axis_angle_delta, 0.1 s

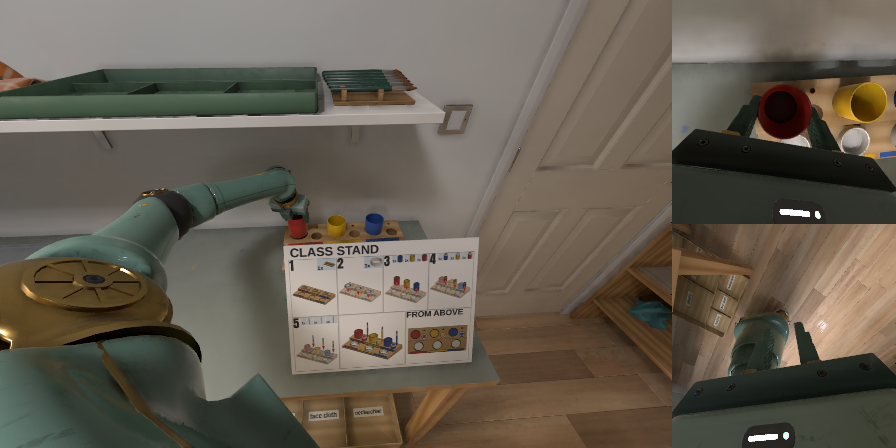R 361 -271 143, 5 0 -100, 0 -100 0, 30. L 532 602 108, 37 21 -90, 50 -86 1, 62. Base. Head 41 39. Camera 116 57 629, 58 51 -63, 66 -75 0

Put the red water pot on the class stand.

right position: 0.0 0.0 0.0
left position: 0.0 0.0 -0.3; gripper: 5.6
base: 0.0 0.0 0.0
